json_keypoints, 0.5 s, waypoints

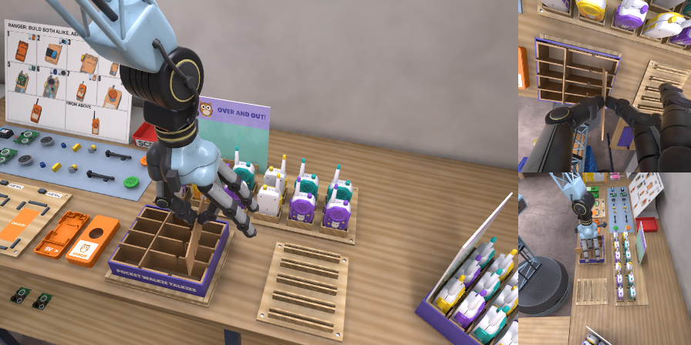R 600 196 147, 4 -8 -100, 60 -80 8, 0, tips 0 -11 174, 30 100 175, 0 8 177, -30 100 175. Camera 341 -167 650, 57 48 -67, 66 -75 3
{"arm": {"points": [595.9, 204.8, 266.4, 594.2, 203.7, 146.0, 606.2, 187.8, 147.6], "thumb": [0.0, -11.3, 174.4], "index": [30.3, 99.5, 174.9], "middle": [0.0, 7.8, 177.3], "ring": [-30.3, 99.8, 174.6]}}

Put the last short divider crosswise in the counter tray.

{"arm": {"points": [593.1, 243.7, 246.3, 592.1, 241.7, 125.9, 601.5, 224.0, 127.8], "thumb": [0.0, 12.9, 161.0], "index": [30.3, 99.3, 175.0], "middle": [0.0, -31.4, 150.7], "ring": [-30.3, 99.5, 174.8]}}
